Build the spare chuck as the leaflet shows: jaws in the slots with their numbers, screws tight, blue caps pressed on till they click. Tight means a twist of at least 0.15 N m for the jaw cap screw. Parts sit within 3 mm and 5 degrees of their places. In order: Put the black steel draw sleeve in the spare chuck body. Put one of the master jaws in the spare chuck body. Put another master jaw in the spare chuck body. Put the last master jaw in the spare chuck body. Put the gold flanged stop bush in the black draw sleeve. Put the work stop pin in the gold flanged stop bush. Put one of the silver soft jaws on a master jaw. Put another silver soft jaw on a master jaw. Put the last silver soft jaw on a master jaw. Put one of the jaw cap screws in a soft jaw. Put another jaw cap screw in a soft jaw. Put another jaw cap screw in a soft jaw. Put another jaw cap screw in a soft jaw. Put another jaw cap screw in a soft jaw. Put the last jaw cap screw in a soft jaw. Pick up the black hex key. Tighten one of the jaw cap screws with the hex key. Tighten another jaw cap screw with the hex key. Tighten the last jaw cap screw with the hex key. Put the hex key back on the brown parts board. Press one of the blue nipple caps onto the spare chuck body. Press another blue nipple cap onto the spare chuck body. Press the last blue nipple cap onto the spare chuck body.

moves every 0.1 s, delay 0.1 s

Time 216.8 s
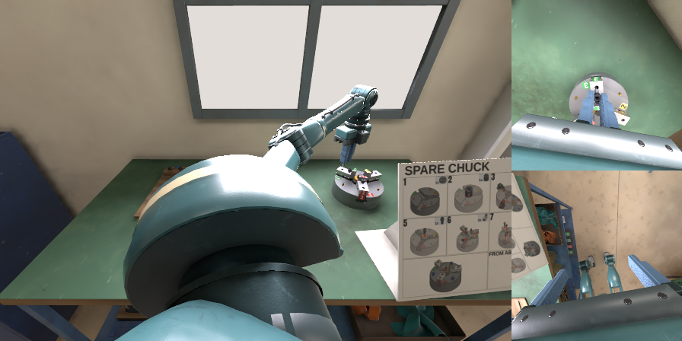C534 R615543228500600500517500401110e591521165 L581596401502600501588498547012e521558357 E580534

L501506499500500499500
L501508499
L500509500
L500510501
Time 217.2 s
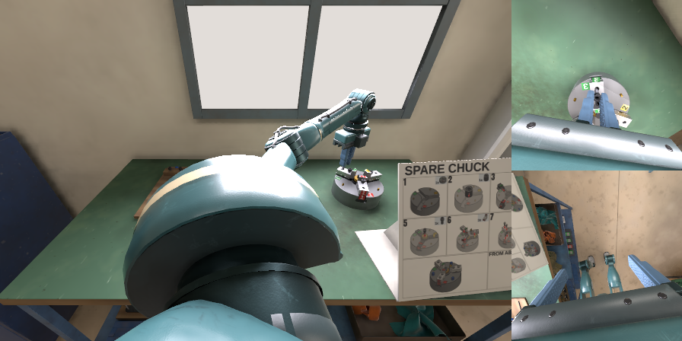C534 R615543228500600500517500401110e591521166 L581598401503600501588497547012e520559357 E580534

L500514501
L500516500
L501517500
L501515499
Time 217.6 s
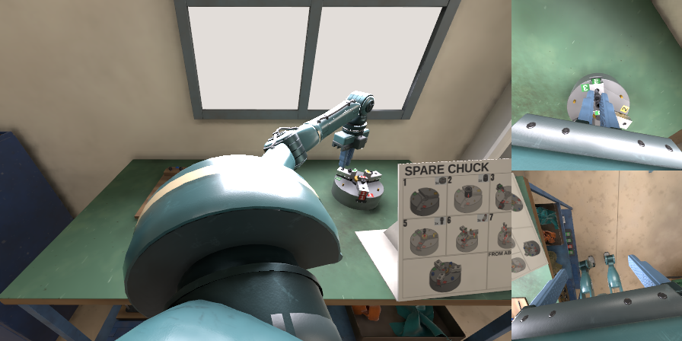C534 R615543228500600500517500401110e591521166 L581600402503600502588496547012e520560357 E580534

hold
hold
hold
L502506499
L502500499
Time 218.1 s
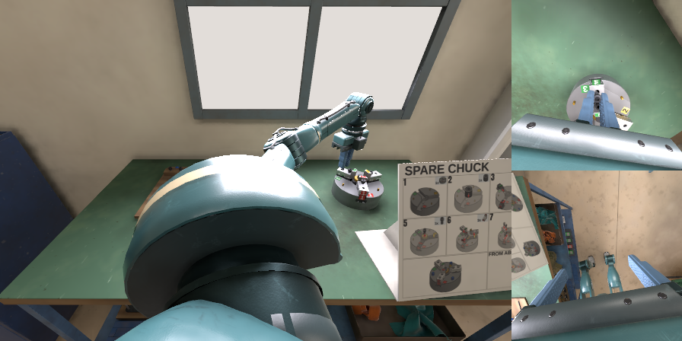C534 R615543228500600500517500401110e591521166 L581600402503600502588496547012e520560357 E580534

L502493498
L501487499
L499487500
L499493500
